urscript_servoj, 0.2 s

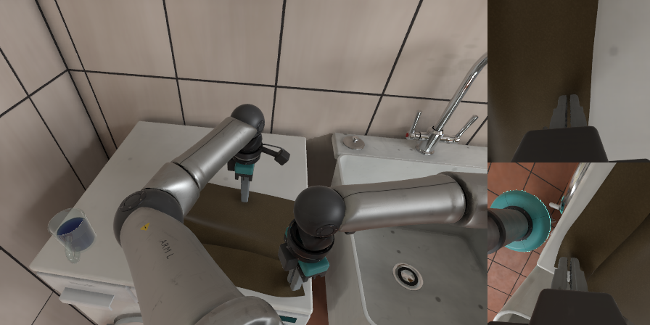R joints 76 -5 -96 98 75 -87 -11, 260 141 28, -1 1 -100, 91 42 0, 4. L joints 57 45 -57 79 66 -94 117, 466 267 20, -1 0 -100, 100 0 -1, 4. Torso joints 258. Camera 30 215 553, 72 10 -69, 14 -99 1
servoj([1.3201, -0.0814, -1.6769, 1.7076, 1.3159, -1.5159, -0.1996]) # right
rq_move(243) # right
servoj([1.0017, 0.7811, -0.9996, 1.3863, 1.1587, -1.6426, 2.0496]) # left
rq_move(242) # left
set_torso([0.258])

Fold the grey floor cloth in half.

servoj([1.3048, -0.0785, -1.6925, 1.7003, 1.2995, -1.5010, -0.2044]) # right
rq_move(233) # right
servoj([0.9935, 0.7781, -1.0015, 1.3800, 1.1530, -1.6312, 2.0466]) # left
rq_move(232) # left
